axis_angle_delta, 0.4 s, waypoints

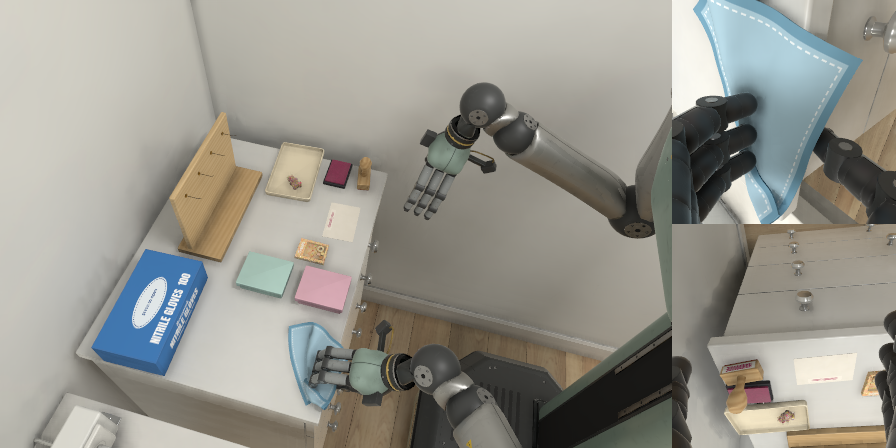R 419 -259 927, 25 0 -97, 0 100 0, 126, tips 0 -75 145, 23 74 147, 0 74 147, -23 74 147. L 511 156 804, 71 1 -71, -71 -1 -71, 36, tips 0 27 145, 23 -27 146, 0 -26 146, -23 -27 147. Camera 452 456 1714, 12 -57 -81, -97 -26 4

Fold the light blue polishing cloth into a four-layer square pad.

right position: 0.0 0.0 0.0
left position: -0.7 0.1 0.1; gripper: 2.2; thumb: 0.0 -0.8 0.0; index: 0.0 0.9 0.0; middle: 0.0 0.9 0.0; ring: 0.0 1.0 0.0
